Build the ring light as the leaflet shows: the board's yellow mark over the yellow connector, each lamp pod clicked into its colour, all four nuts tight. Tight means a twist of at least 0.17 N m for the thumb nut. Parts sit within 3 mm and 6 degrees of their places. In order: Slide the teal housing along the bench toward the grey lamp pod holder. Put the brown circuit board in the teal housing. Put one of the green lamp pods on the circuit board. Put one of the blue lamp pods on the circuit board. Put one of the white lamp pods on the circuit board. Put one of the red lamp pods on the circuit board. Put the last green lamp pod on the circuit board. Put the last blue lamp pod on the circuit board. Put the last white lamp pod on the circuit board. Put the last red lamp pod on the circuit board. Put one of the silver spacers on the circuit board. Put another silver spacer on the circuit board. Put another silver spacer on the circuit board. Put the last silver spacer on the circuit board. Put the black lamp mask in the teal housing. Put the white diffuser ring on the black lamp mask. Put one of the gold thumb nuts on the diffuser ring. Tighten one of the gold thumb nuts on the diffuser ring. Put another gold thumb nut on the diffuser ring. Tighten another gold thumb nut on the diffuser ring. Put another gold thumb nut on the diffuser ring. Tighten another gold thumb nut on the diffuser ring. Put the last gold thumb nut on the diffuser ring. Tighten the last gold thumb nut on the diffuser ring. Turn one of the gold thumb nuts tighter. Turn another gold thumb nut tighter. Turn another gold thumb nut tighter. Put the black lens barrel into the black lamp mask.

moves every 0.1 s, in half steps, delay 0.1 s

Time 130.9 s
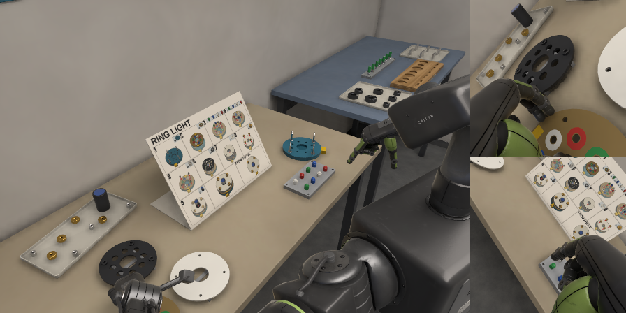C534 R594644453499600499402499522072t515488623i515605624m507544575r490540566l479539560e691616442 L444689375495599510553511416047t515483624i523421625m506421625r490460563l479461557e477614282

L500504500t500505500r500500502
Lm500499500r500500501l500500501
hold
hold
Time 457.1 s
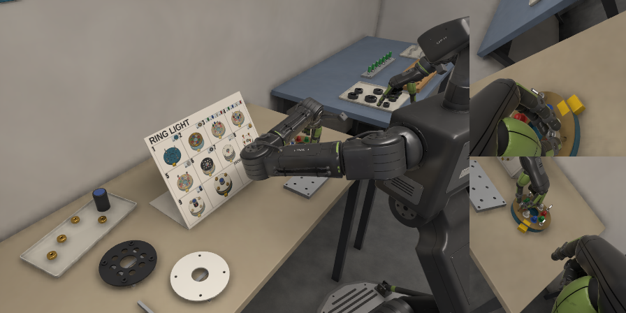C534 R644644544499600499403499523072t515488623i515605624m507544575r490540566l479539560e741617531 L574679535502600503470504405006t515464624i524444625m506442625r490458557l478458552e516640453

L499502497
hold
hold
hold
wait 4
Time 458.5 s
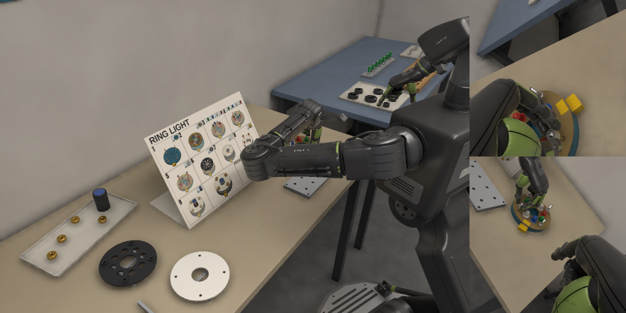C534 R644644544499600499403499523072t515488623i515605624m507544575r490540566l479539560e741617531 L574680535502600503470504405009t515466625i524443626m506441626r490458557l478458552e516641453

Li500491500m500494500r500501504
Lt500503500i500495500m500497500l501503503
Ll500501503
Lr500500502l500501502
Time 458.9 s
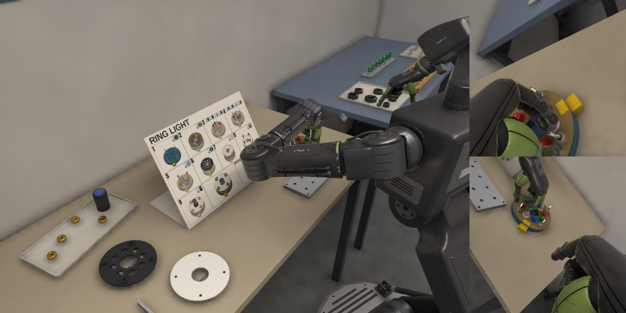C534 R644644544499600499403499523072t515488623i515605624m507544575r490540566l479539560e741617531 L574680535502600503470504405022t515471625i524435626m506434626r490459561l478460554e516641453

Lr500500502l500500502
L499496497r500500502
L501490498r500500502l501500502
L501480498r500500502
L499466497r500500502l500500502
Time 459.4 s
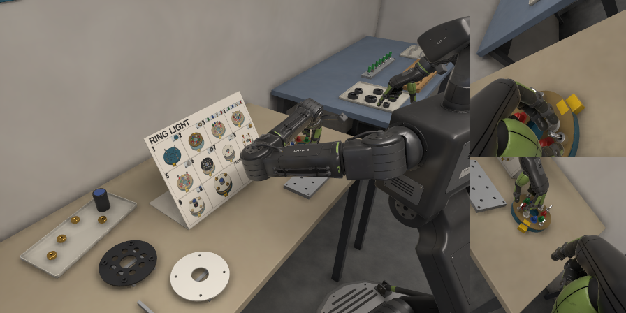C534 R644644544499600499403499523072t515488623i515605624m507544575r490540566l479539560e741617531 L574679535502600503470504405022t515471624i524435626m506435626r490459563l478460557e516641453

L498456496m501501500
L494454491500496500500r500501501
L488458485500492500500l501501501
L478466475500484500500
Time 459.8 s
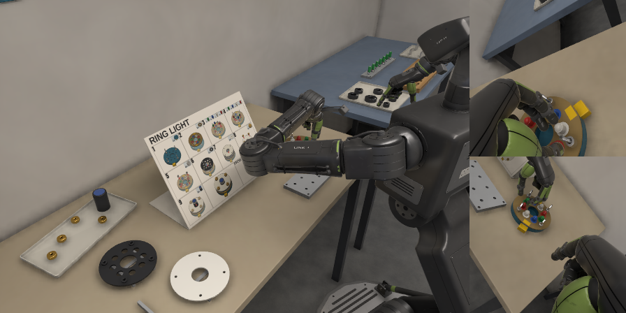C534 R644644544499600499403499523072t515488623i515605624m507544575r490540566l479539560e741617531 L574671535502600503472504404021t515471624i524435626m507435626r490459565l478460559e515637454

L467474466500474500500
L462476462497470501500
L460478461497470501500
L460478461497470501500
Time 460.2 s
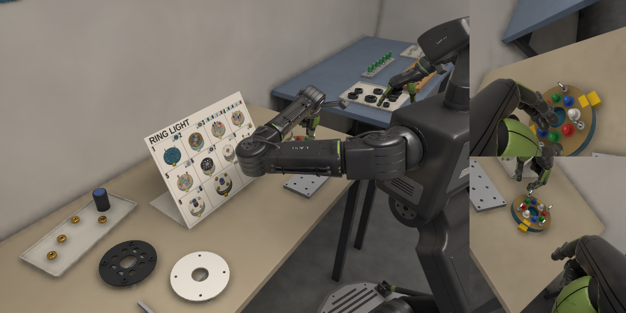C534 R644644543499600499403499523072t515488623i515605624m507544575r490540566l479539560e741617531 L567664529502600503488503401021t515471624i524435626m507436626r490460566l479461560e512633448

L458478462497470501500
L458476462497470501500e489478465
L462476462499472502500
L468480468499476502500
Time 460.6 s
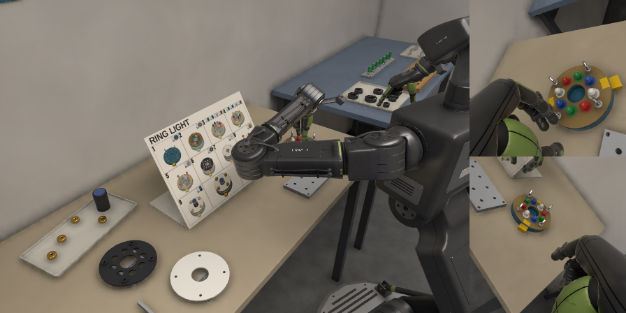C534 R644644543499600499403499523072t515488623i515605624m507544575r490540566l479539560e741617531 L558660521501600502512502401021t515471624i524435626m507436626r490460566l479461560e510630440

L475486475497480501500
L484490483498486499500
L493494489500494500500
L497496493
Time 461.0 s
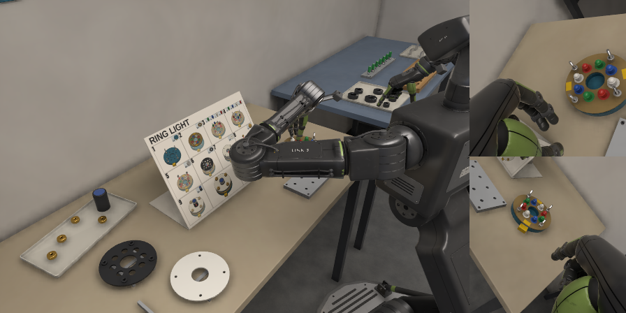C534 R644644543499600499403499523072t515488623i515605624m507544575r490540566l479539560e742616531 L552657516501600501527501404021t515471624i524435626m507436626r490460566l479461560e509627435

hold
hold
hold
B500502500
B499508502
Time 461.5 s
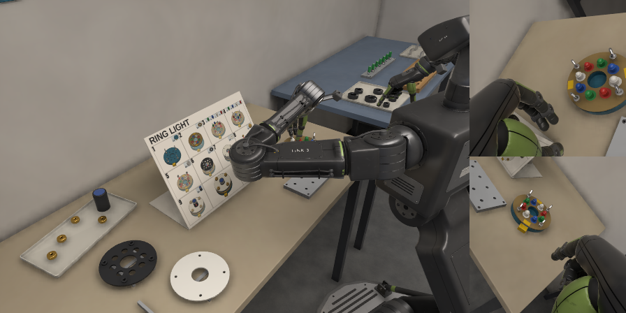C534 R644644543499600499403499523072t515488623i515605624m507544575r490540566l479539560e742616531 L552656515500600501527501404021t515471624i524435626m507436626r490460566l479461560e509627435

B498518504
B498528507
B497537509
B496545510
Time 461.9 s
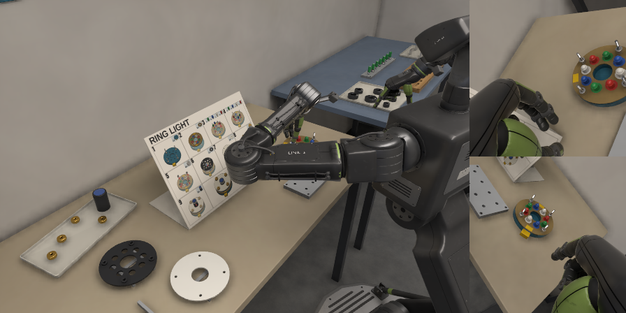C534 R638645540498600499403498522072t515488623i515605624m507544575r490540566l479539560e734616528 L546656511500600501528501404021t515471624i524435626m507436626r490460566l479461560e503627429

B495551511
B494556513
B494560514
B494563515
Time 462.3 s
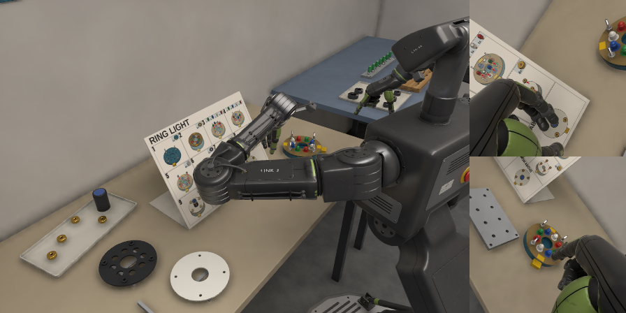C534 R616644526499600499402499519072t515488623i515605624m507544575r490540566l479539560e714616518 L525656493500600501532501405021t515471624i524435626m507436626r490460566l479461560e486627411

B494564515
B494564515
B494561514
B494557513
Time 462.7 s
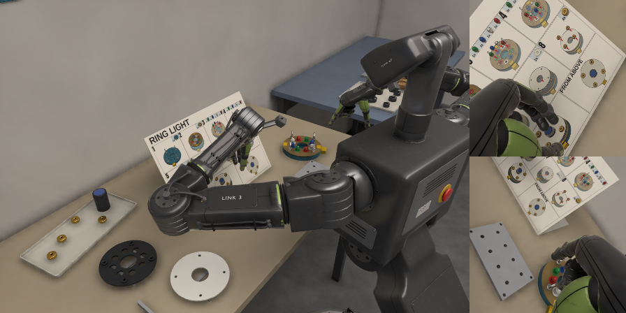C534 R590644507499600499401499514072t515488623i515605624m507544575r490540566l479539560e688616504 L501656471500600501536501407021t515471624i524435626m507436626r490460566l479461560e465627387

B495552512
B496545511
B497537509
B497529507
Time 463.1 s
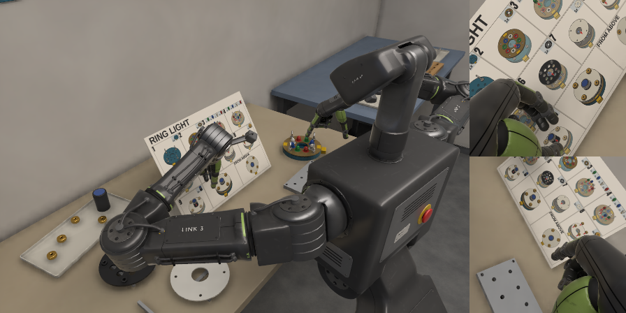C534 R569644491499600499401499511072t515488623i515605624m507544575r490540566l479539560e667616492 L481656451500600501540501408021t515471624i524435626m507436626r490460566l479461560e449627366

B498520504
B499510502
hold
hold
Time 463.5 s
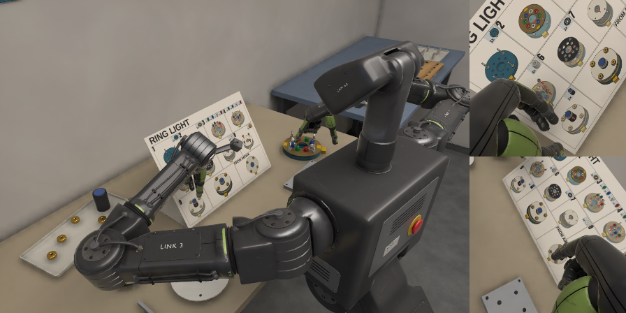C534 R560644484499600499400499509072t515488623i515605624m507544575r490540566l479539560e659616486 L473656443500600501541501409021t515471624i524435626m507436626r490460566l479461560e442627358

hold
hold
hold
hold
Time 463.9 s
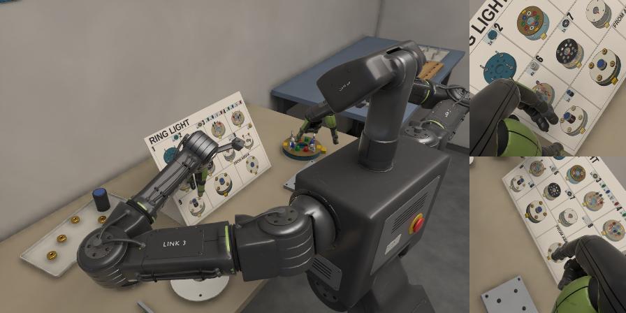C534 R561645485499600499400499509072t515488623i515605624m507544575r490540566l479539560e659616487 L474656444500600501541501409021t515471624i524435626m507436626r490460566l479461560e442627358

hold
hold
hold
hold
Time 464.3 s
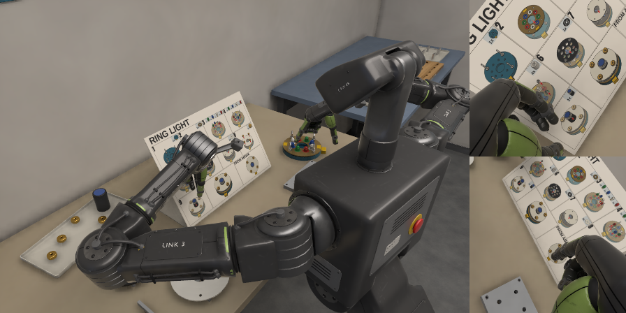C534 R561644485499600499400499509072t515488623i515605624m507544575r490540566l479539560e659616487 L474656444500600501541501409021t515471624i524435626m507436626r490460566l479461560e442627358

hold
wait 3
L494500495500498500500t500505500i500495500m500494500
L485502490502496501500t500517500i500483500m500482500
L471506481502492501500t500520500i500480500m500480500
